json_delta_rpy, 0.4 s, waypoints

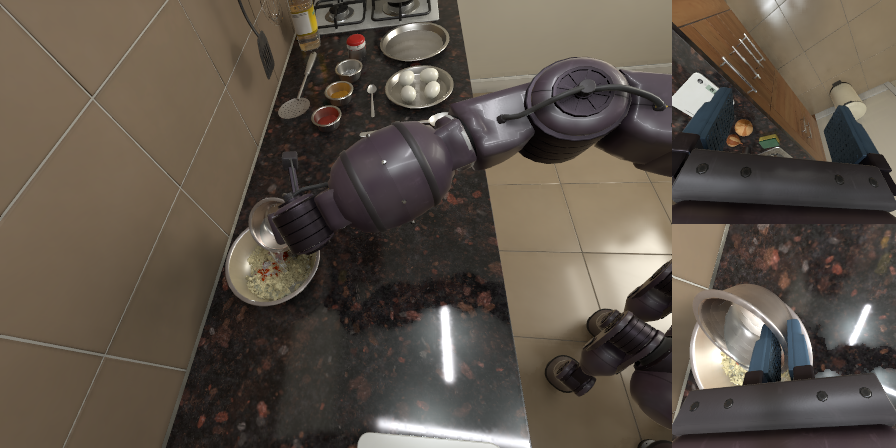R 637 -816 131, -10 -64 -76, -95 28 -12, 11. L 454 -67 360, 0 0 -100, 0 100 0, 94. Camera 708 -462 619, -21 -50 -84, -77 61 -17

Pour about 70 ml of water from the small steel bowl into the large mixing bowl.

{"right": {"position": {"x": 2.5, "y": 3.1, "z": 2.6}, "rotation": {"roll": -3.6, "pitch": 3.6, "yaw": -0.2}, "grip": 0.00}, "left": {"position": {"x": 0.0, "y": 0.2, "z": 0.1}}}
